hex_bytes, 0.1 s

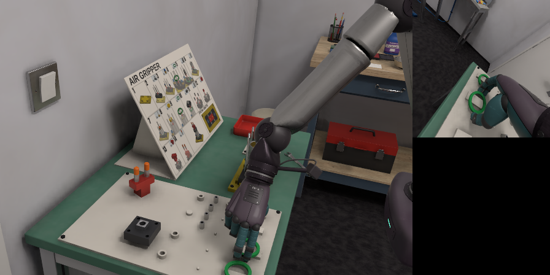R 119 569 628, -9 100 3, -34 0 -94, 48, tips 16 14 124, 24 78 125, 6 77 125, -10 43 56, -22 42 51. Base. Camera 588, 3 46 89, 100 -6 0

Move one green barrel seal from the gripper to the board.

8008008008008008006538007DD80180082280180082E8018048028127FD7FA819800800800
